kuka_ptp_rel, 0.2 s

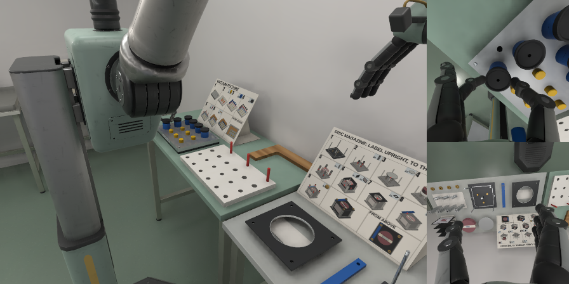R joints -3 144 -3 88 -84 54 2, 402 -537 499, 0 0 -100, 0 100 0, 126, tips 0 -75 145, 23 74 147, 0 74 147, -23 74 147. L joints 96 84 -118 83 -68 3 -135, 398 624 70, 0 1 -100, 71 -71 -1, 43, tips 0 32 145, 23 -84 143, 0 -29 146, -23 -85 143. Torso joints 848. Base. Camera -68 -729 622, 45 77 -45, 87 -50 1

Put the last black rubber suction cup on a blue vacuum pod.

L: PTP_REL {A1 -0.52, A2 -0.17, A3 -0.17, A4 -0.19, A5 0.67, A6 0.11, A7 0.03}
L: GRIP(28.5)
